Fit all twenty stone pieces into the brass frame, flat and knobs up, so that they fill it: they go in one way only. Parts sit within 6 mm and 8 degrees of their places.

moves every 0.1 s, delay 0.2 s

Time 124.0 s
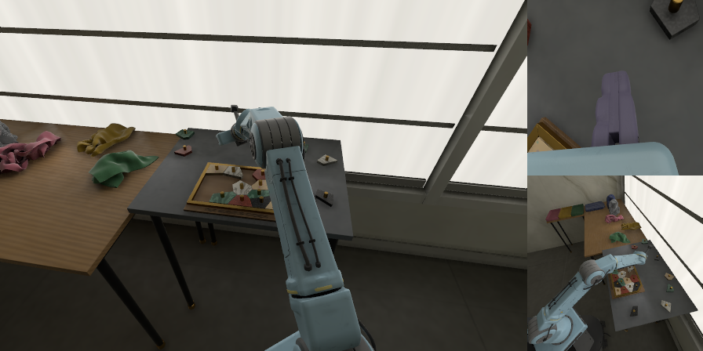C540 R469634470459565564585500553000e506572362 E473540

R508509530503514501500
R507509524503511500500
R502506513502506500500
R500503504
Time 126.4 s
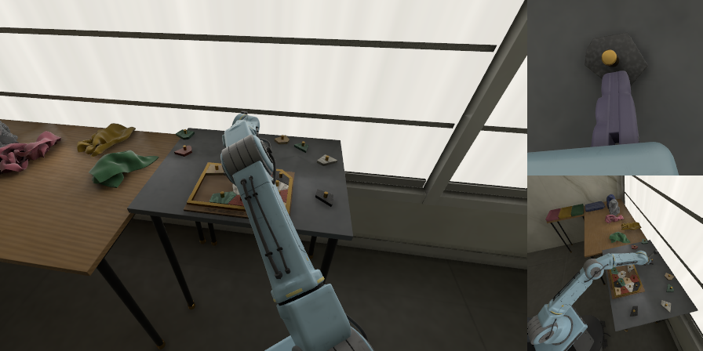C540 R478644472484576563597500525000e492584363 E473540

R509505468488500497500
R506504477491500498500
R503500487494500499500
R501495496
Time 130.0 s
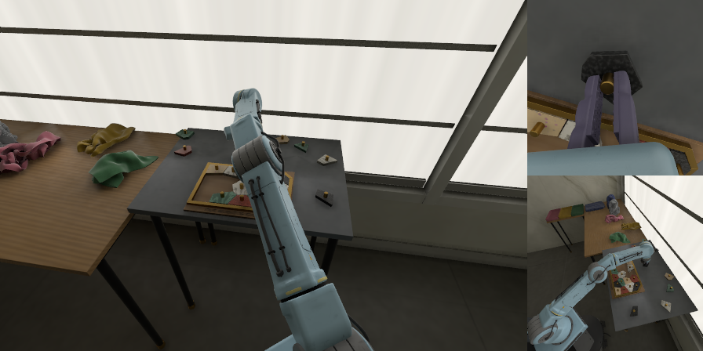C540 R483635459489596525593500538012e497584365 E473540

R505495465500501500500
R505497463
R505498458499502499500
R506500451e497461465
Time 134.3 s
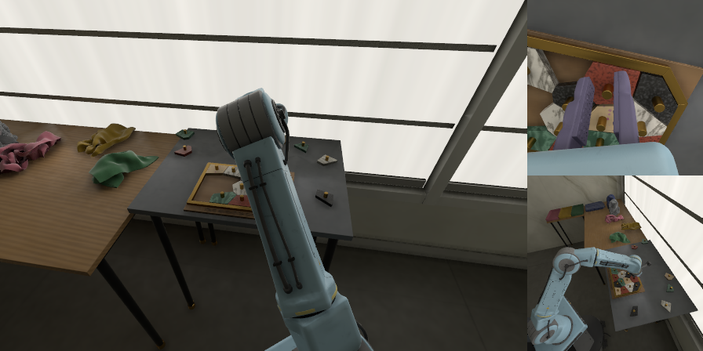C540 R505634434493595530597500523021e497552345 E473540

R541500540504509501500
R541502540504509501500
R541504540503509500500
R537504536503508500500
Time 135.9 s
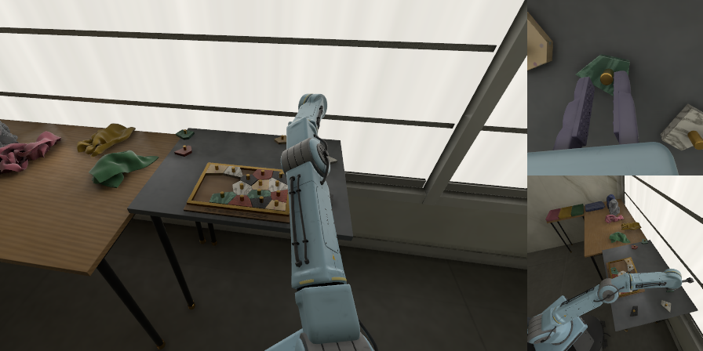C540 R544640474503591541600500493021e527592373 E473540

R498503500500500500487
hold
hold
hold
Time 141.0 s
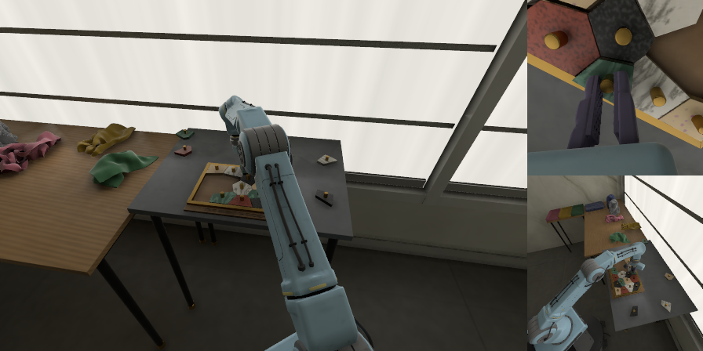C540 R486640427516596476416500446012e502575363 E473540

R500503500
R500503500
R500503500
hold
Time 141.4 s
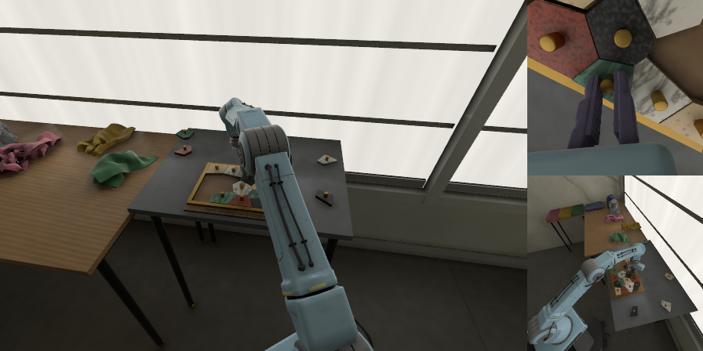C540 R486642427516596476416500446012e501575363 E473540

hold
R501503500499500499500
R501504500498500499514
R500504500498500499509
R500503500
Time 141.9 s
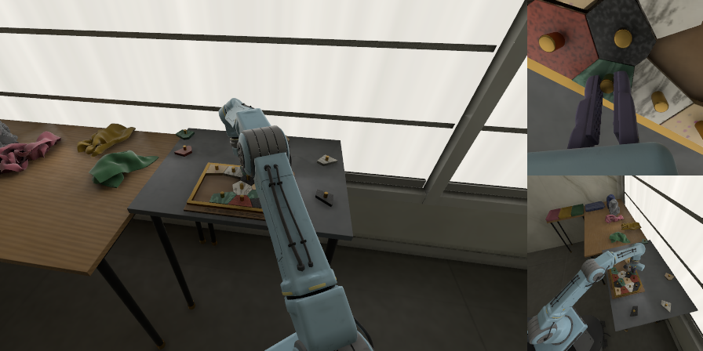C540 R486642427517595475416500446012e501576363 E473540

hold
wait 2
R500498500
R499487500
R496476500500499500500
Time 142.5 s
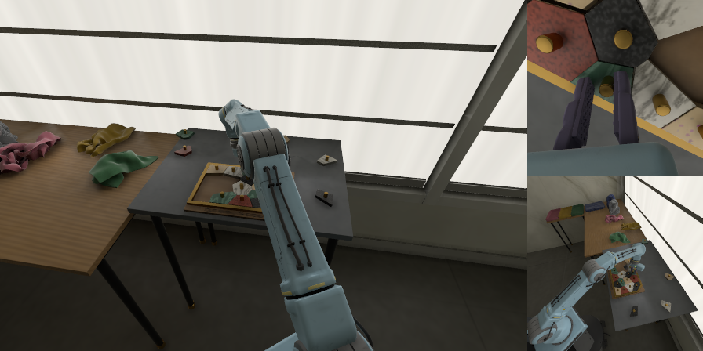C540 R486643427517595474416500446021e501578364 E473540

R491481503501491501500
R486492509502481502500
R480498516503470504500
R475497520504463504500
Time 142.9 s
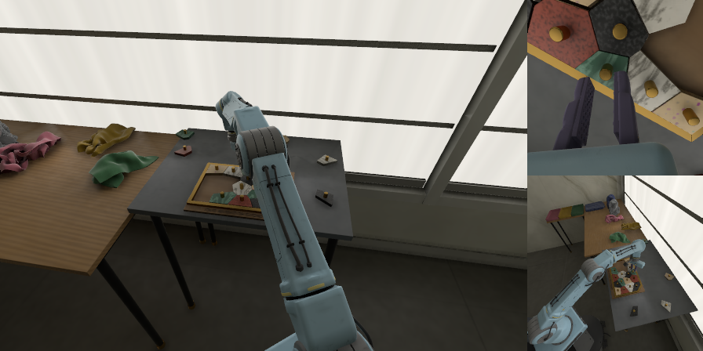C540 R484636428518595476419500441021e500577363 E473540

R475496515501459500500
R477496508498459494500
R479496504498460489500
R479497504499460485500
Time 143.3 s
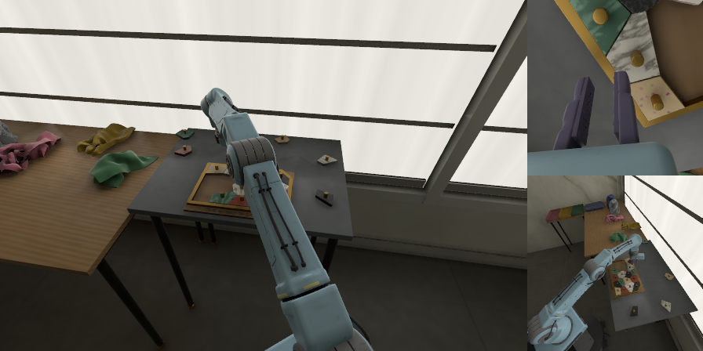C540 R474634435526596491467500406021e490588364 E473540

R477497509501459483500
R473498516504458483500
R468499523507458484500
R463500529510459485500
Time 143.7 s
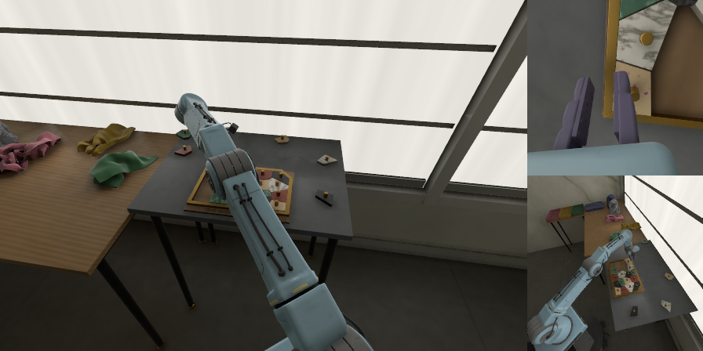C540 R465633437544589509520500402021e481591361 E473540

R459503534512460486500
R455502538515459487500
R454503538518462490500
R453504537519464492500
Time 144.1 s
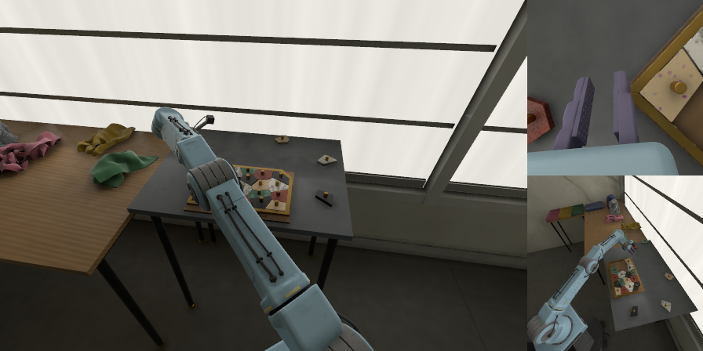C540 R447633451543572555579500438021e471596355 E473540

R457506533518467495500
R465507528515473498500
R479506517510483500500
R491504508
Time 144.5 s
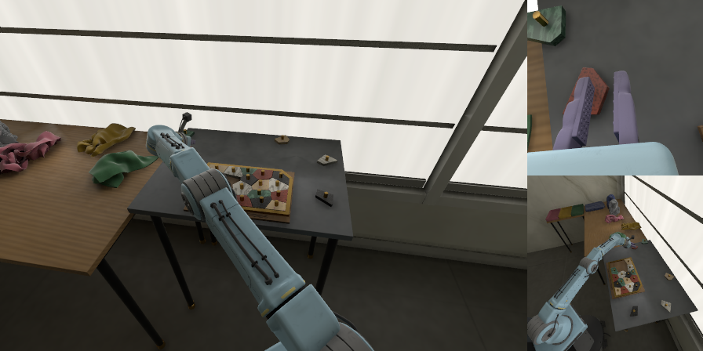C540 R430634464518551584598499480021e469601355 E473540

hold
hold
hold
hold
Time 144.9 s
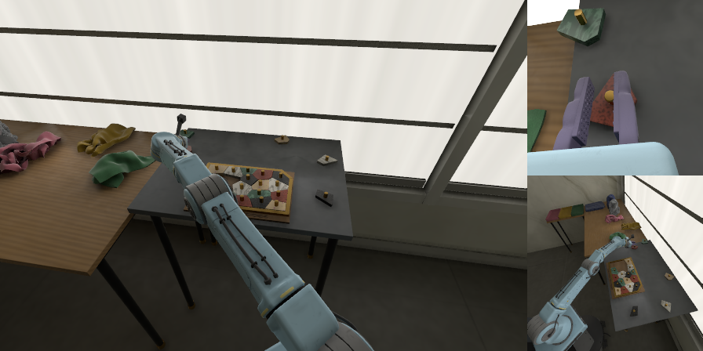C540 R424636468505544590600500495021e469606356 E473540

hold
R501500501
hold
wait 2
R498503497
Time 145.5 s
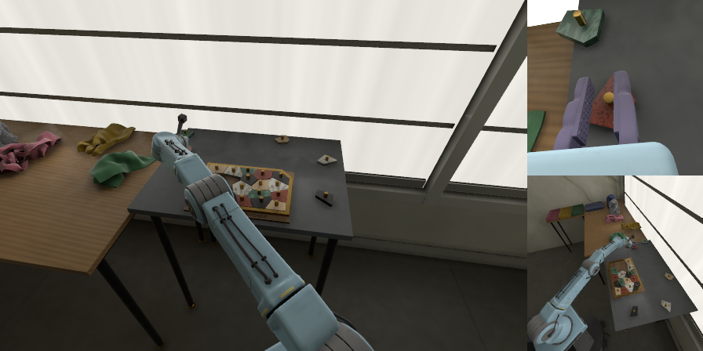C540 R425636468505544590600500495021e470606356 E473540

R496506495
R496510496e501501500
R498513499e501507501
R500514500e500508501
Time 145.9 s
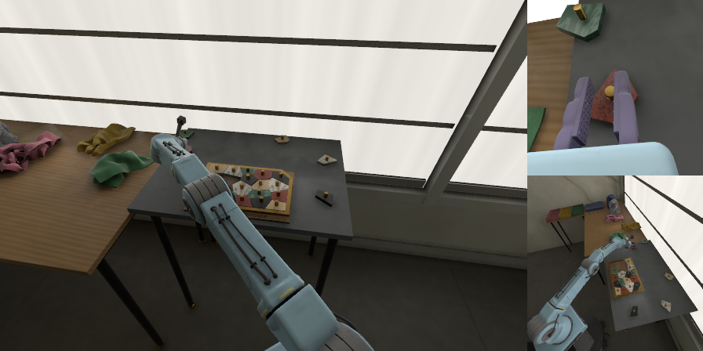C540 R424637467505544590600500495021e469605356 E473540

R498511499e499508501
R499507500e499507500
R499504500500500499486
hold
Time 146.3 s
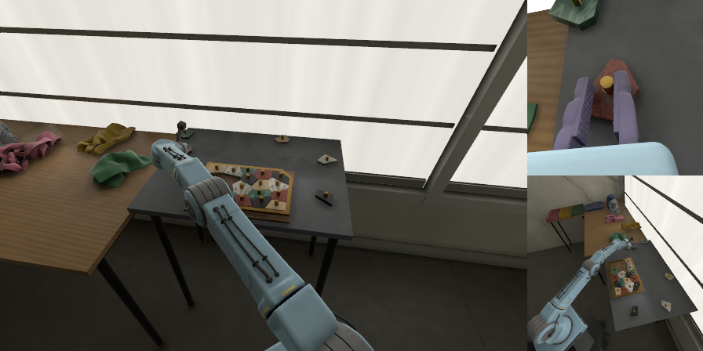C540 R423643467505544590600500494021e469608356 E473540

hold
hold
hold
hold
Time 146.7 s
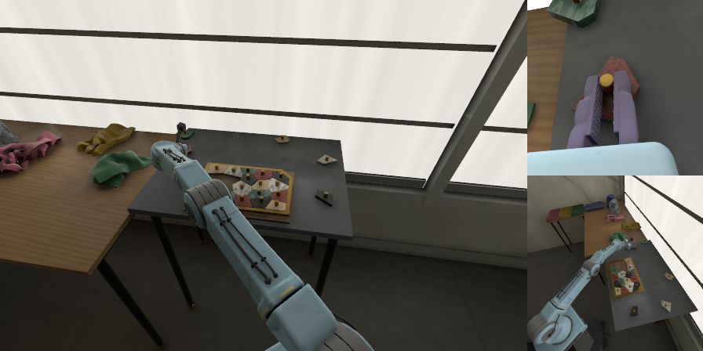C540 R423643467505544590600499495012e469609356 E473540

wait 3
R500499500
R500495501
R500482501
R501471499
R508469491500505500500
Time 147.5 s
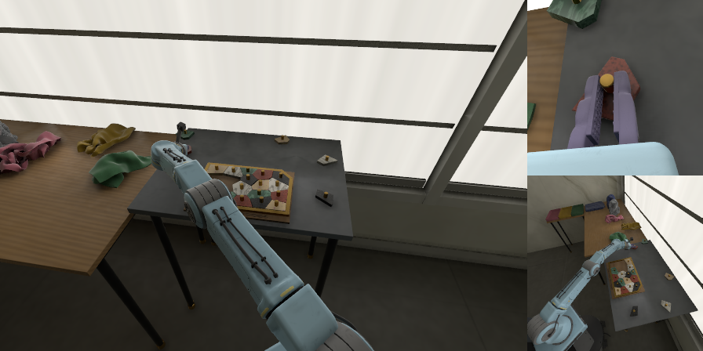C540 R423643467505544590600500494012e469609356 E473540

R516476483500511500500
R525483474500517500500
R535491465499523500500
R541495459500527500500
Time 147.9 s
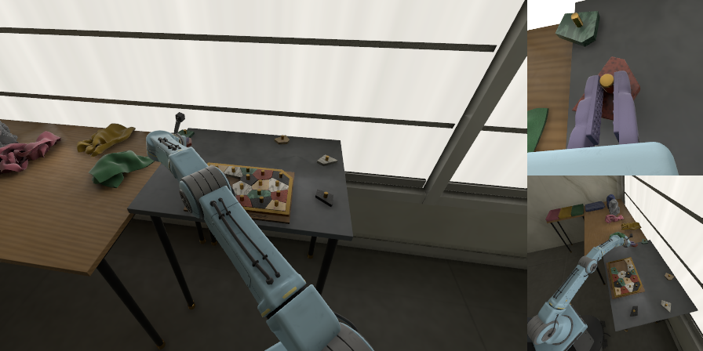C540 R426631464512544589599500487012e469596353 E473540

R544497455500530500500
R546498453500531500500
R546500453500531500500
R545502453500531499500e499486489
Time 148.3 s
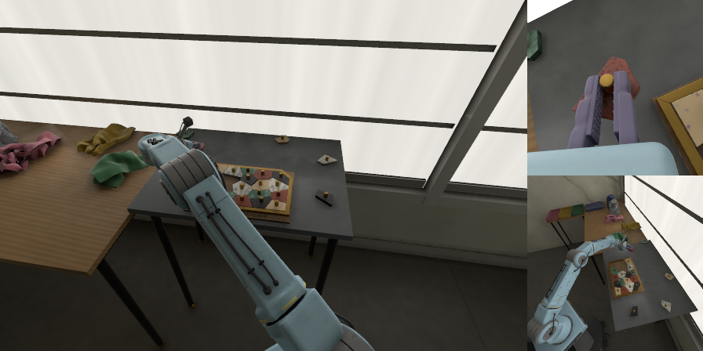C540 R443628447543544579588500452012e465579343 E473540

R544504454499530499500e501489492
R541505458499528500500e501491494
R533504466500523500500
R522510477500516500500
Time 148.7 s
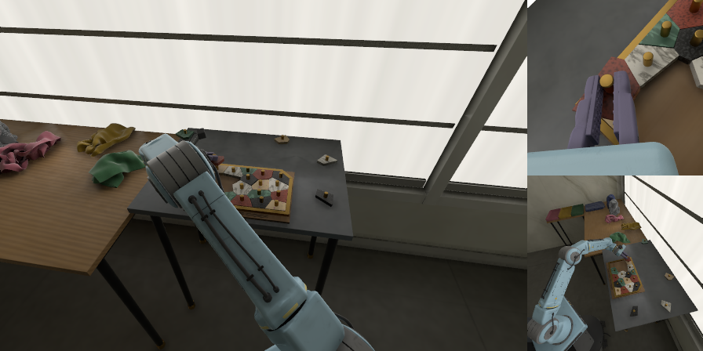C540 R463629427573544552558500419012e464571337 E473540

R511521488500508500500
R505523495500504499500
R502514498
R500503500500500500500
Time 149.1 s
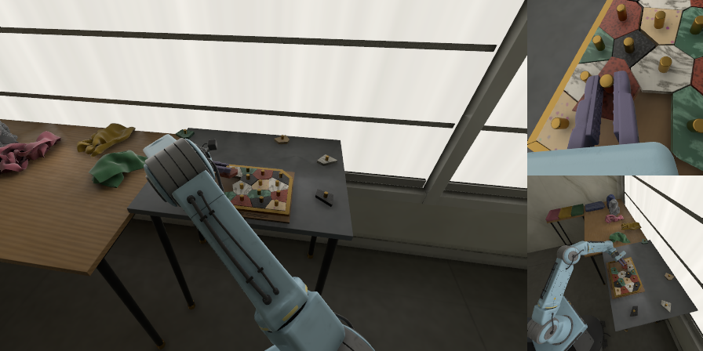C540 R473633416583544533537500407012e464570337 E473540

hold
R500500500
R501500500
R501500502
R501502503
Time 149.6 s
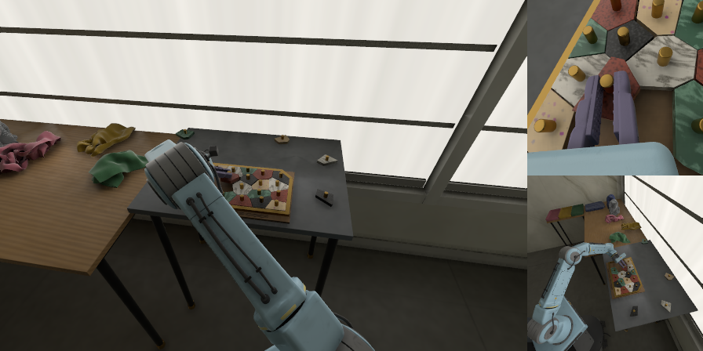C540 R474637416584544532536500407012e464572338 E473540

R501504502
R500505501
R500505500
R501504500
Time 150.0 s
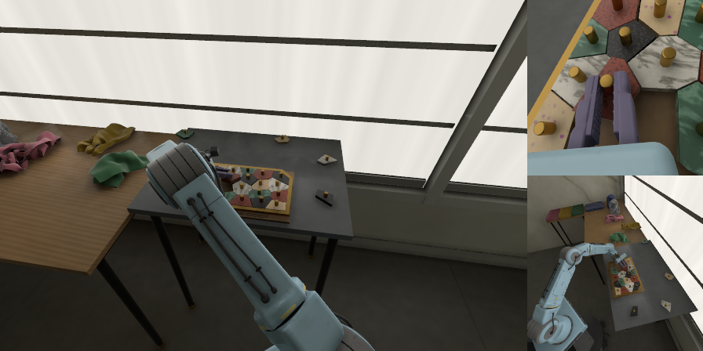C540 R474638417584544532536500407012e464573339 E473540

R501503501
R500503501
R500503501
hold
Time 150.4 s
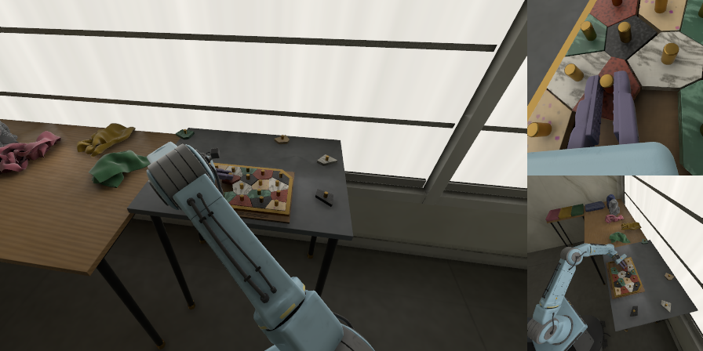C540 R474640417584544532536500407012e464574339 E473540

R500501500
hold
hold
R500500500500500500515
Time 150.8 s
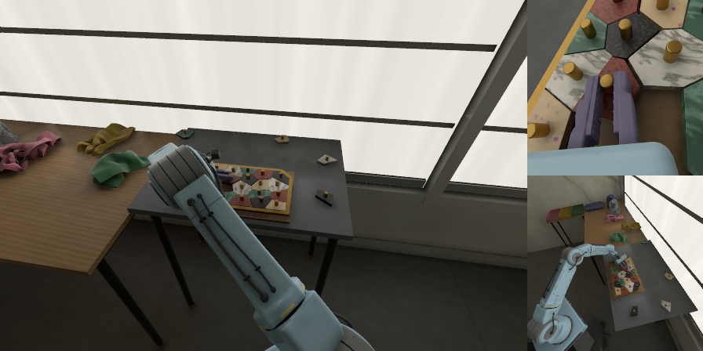C540 R474641417584544532536500407012e464575340 E473540

R500500500500500500509
hold
hold
hold
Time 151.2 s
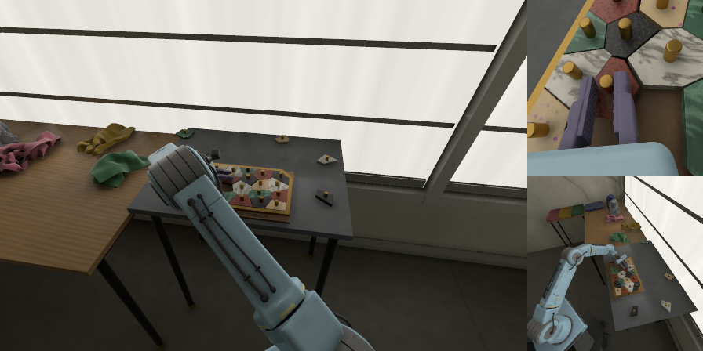C540 R474641417584544532536500407021e464575340 E473540

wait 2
R501491499
R501478497
R503477500499507504500
R506490506498516509500
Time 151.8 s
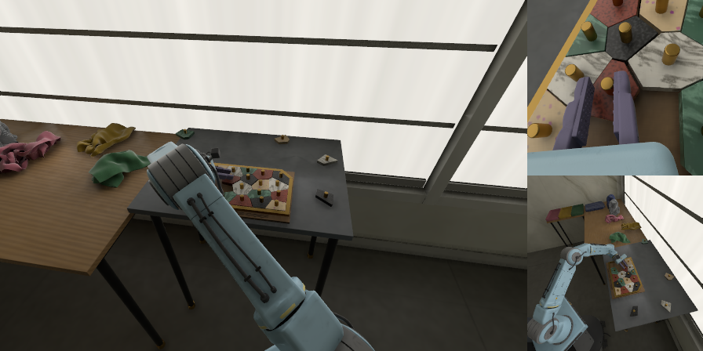C540 R475638417584544532536500407021e464574339 E473540

R510498512498523513500
R510499513499526515500
R510498513499527516500
R512499512501530518500
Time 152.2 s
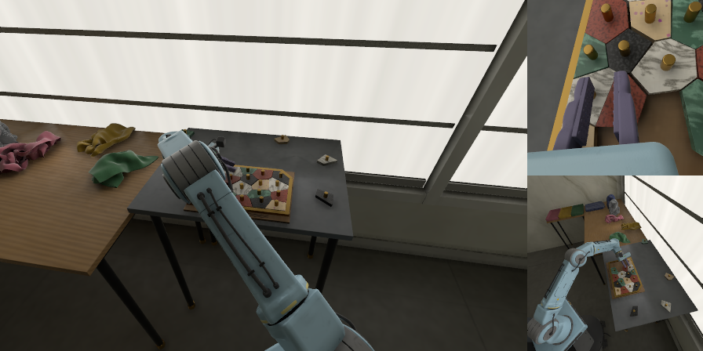C540 R477633420582556510511501401021e468575344 E473540

R516499511504536521500
R517500511507539522500
R515500511510539520500
R512500511512537517500
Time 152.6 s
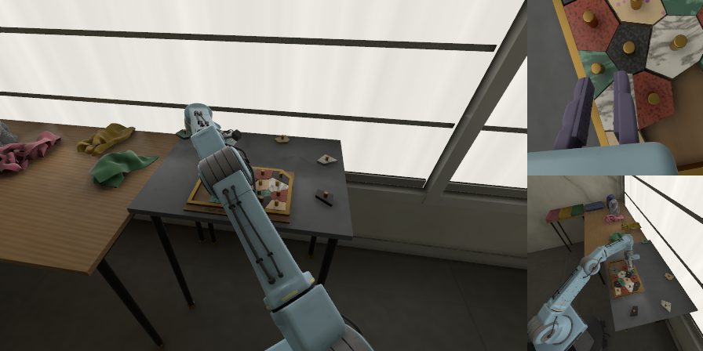C540 R483633425558578477463501407021e480588359 E473540

R509499516514535515500
R507499522516534513500
R506500522516532510500
R505501517515529508500
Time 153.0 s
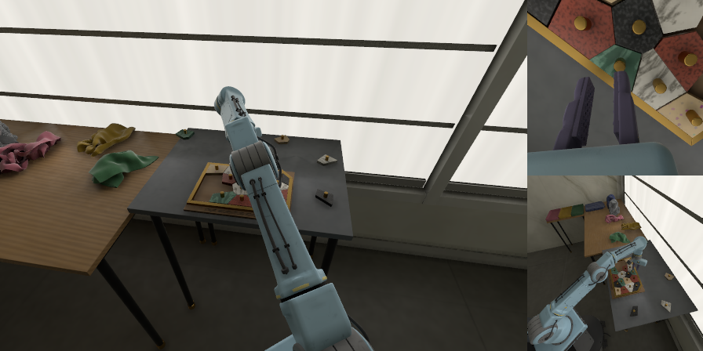C540 R488633431522593472420501440021e496589366 E473540

R504501513514526506500
R505500512514526504500
R507500516513532501500
R508500521510538500500
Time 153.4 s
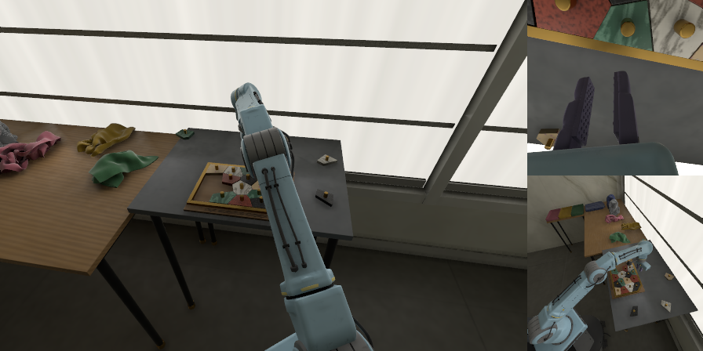C540 R490633438502599488402500479021e503579365 E473540

R508501521505537499500
R509501519502535499500
R510501515501535500500
R513501509500538500500
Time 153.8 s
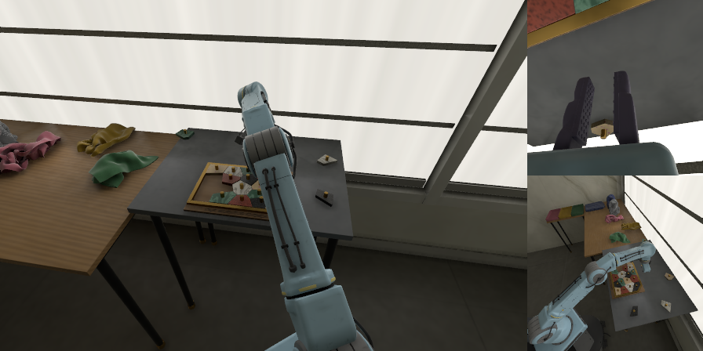C540 R493633447500600500406500533021e504579365 E473540

R515500504499541501500
R516500502498542503500
R518500502497542507500
R518500504496543511500
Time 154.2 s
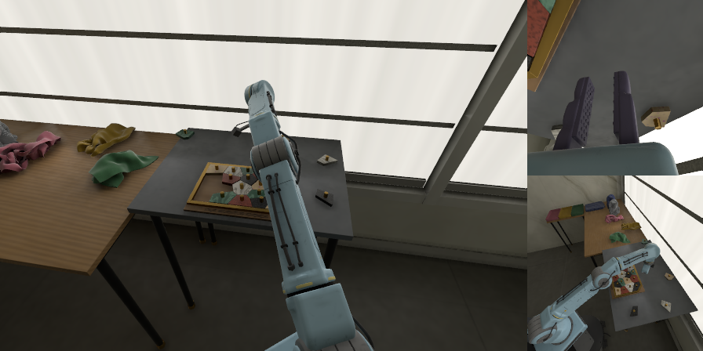C540 R500633450498600499447500585021e509588370 E473540

R517500508497543515500
R516500516499542516500
R517499524502542516500
R518501531505542516500
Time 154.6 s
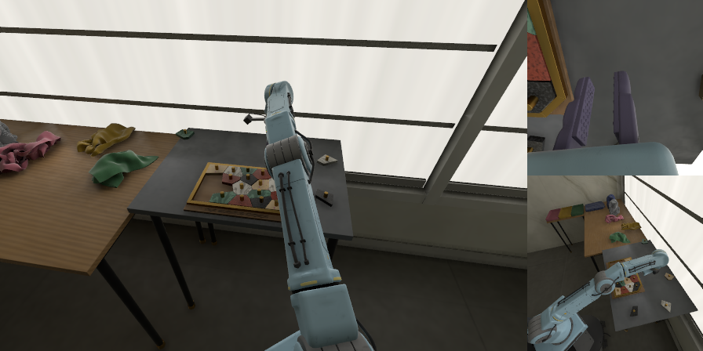C540 R506633453481598501502499600021e516588371 E473540

R519500536507542515500
R520501541509542513500
R521503545512543512500
R521503545515543510500
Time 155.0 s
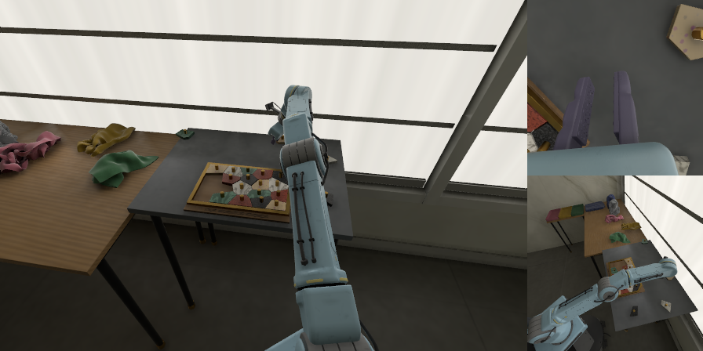C540 R514633467467591525561500579021e525590372 E473540

R519504540514540507500
R514506529512532504500
R509505518509521502500
R503502508505509500500
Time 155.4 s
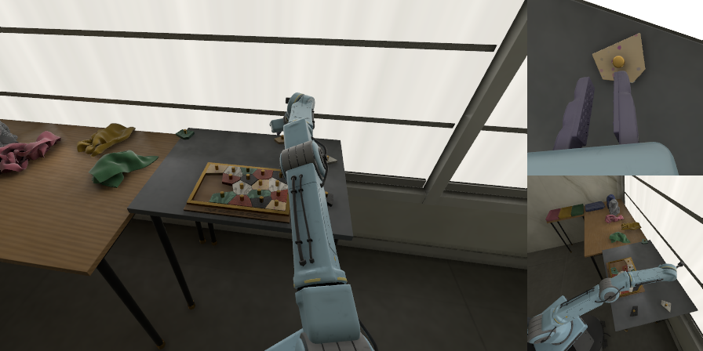C540 R523635484481580558595501530021e526593373 E473540

hold
R499500501501500500500
hold
hold
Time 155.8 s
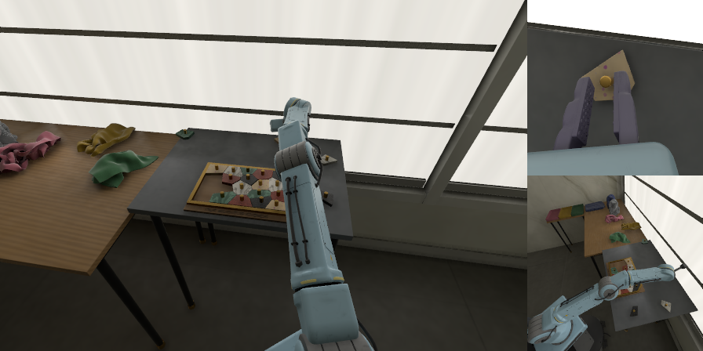C540 R525636487488576564598500517021e523594373 E473540

hold
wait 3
R498509500500500499500
R496517500
R496517500
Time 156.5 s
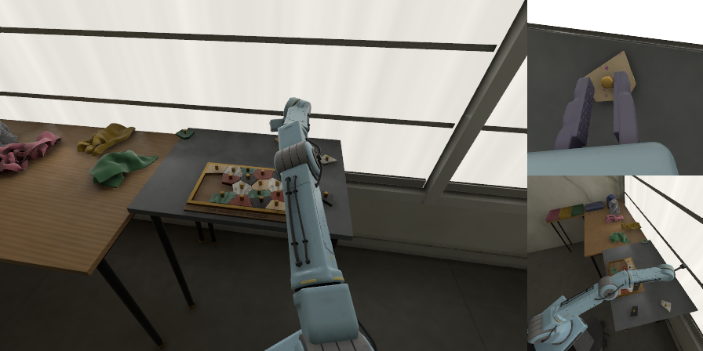C540 R524637487488575565598500517021e522594373 E473540

R498511499
R499506499
R498503500500500500486
R500501500
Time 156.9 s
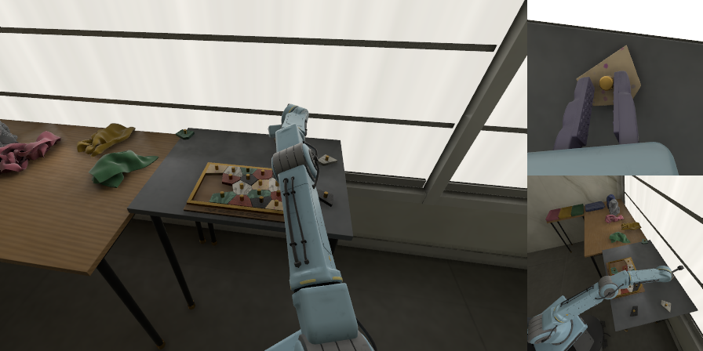C540 R523643487489576565598500517021e521595373 E473540

hold
hold
R500500500
hold
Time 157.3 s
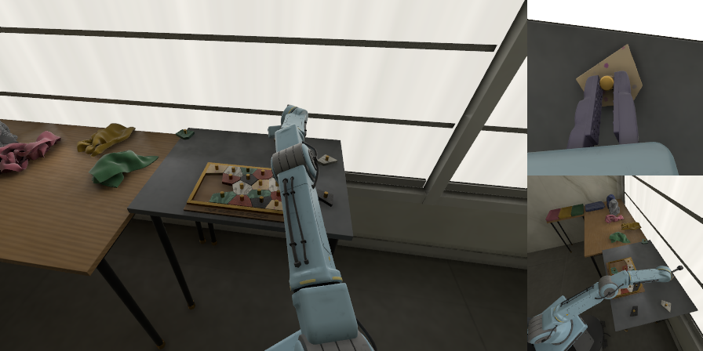C540 R523643487489575565598499517012e520595373 E473540

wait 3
R500499500
R500495500
R500482500
R499470498500498500500
R492469488500489500500
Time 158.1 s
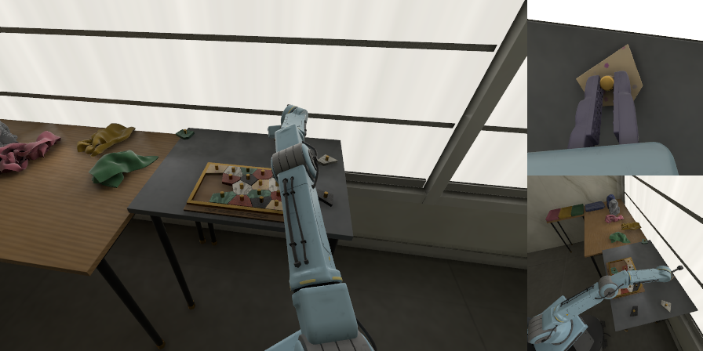C540 R523643487489576565598499517012e520595373 E473540

R484475478500478500500
R476484471500470500500
R473493468499466500500
R472497465499464500500
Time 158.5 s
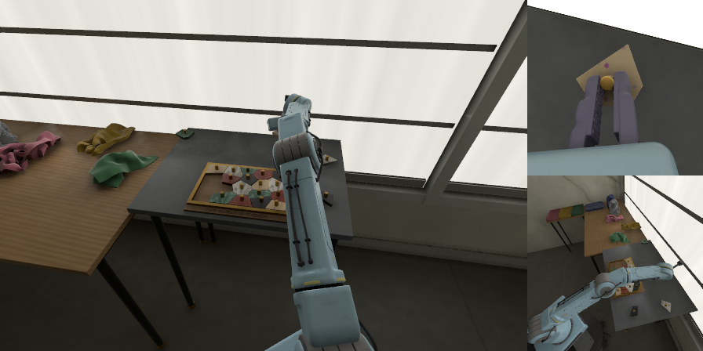C540 R519631482479575562594499533012e521583370 E473540

R468496459499458501500
R464496454499453501500
R462498451500451500500
R461499449500449500500
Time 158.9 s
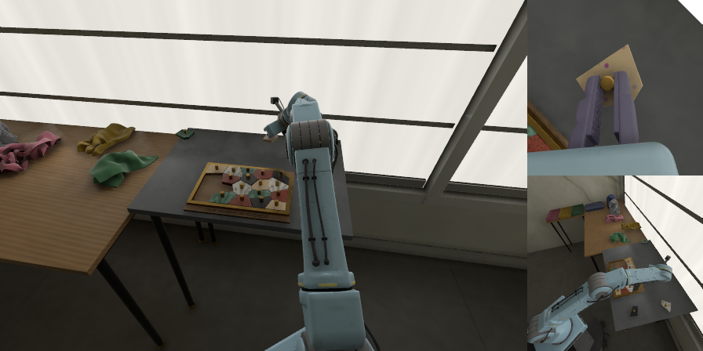C540 R507628467449576541563499578012e527573366 E473540

R462500449499449500500
R463502449499450500500
R462504446499449500500
R462505445499448500500
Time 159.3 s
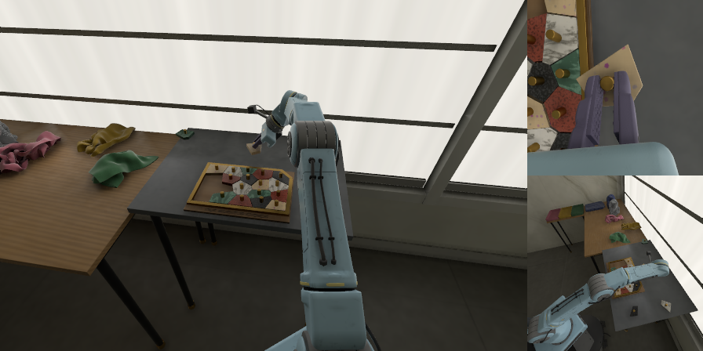C540 R490628445435576496493499600012e527575367 E473540

R463506447499449499500
R464505449499451499500
R469504456499458500500
R477506467499469500500
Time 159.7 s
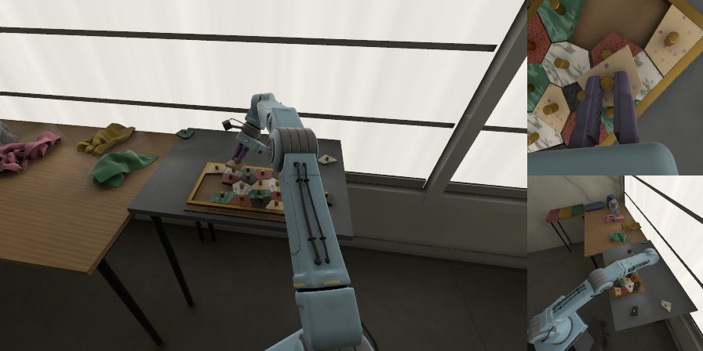C540 R475629422455576453426499567012e515579368 E473540

R487515480500481500500
R494524491500492499500
R499518498
R500506500500500500500
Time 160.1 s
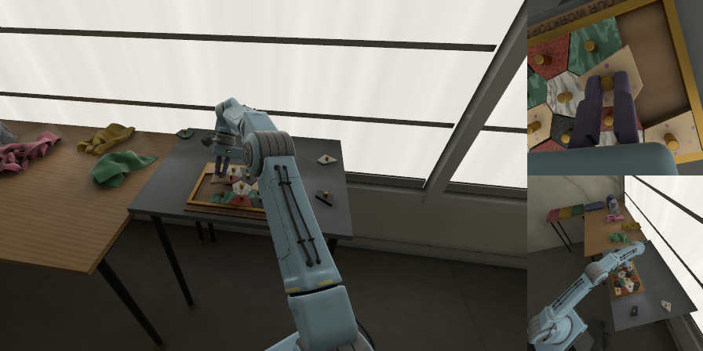C540 R465633408483576437403499526012e504580366 E473540

hold
hold
hold
R502500499499499499500
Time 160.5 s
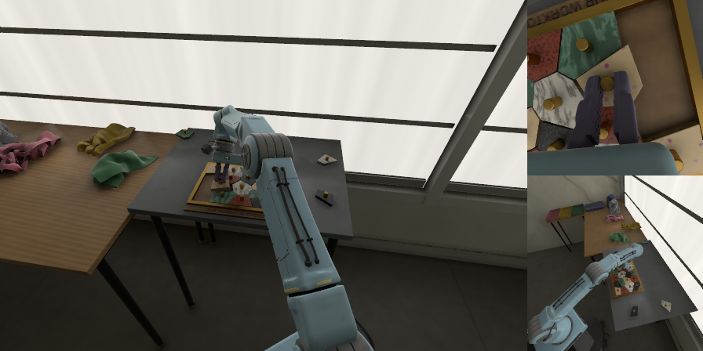C540 R464637407484576437403499524012e503581366 E473540

R504501499
R504504499
R502505500
R501505500
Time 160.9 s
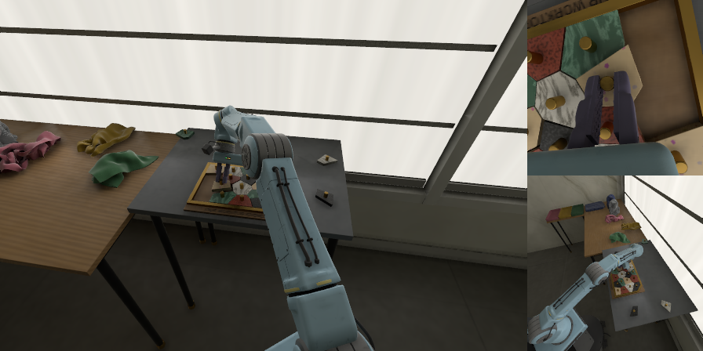C540 R465638407485575436403500523012e503582366 E473540

R501505499
R503504499
R503503499
R502503499
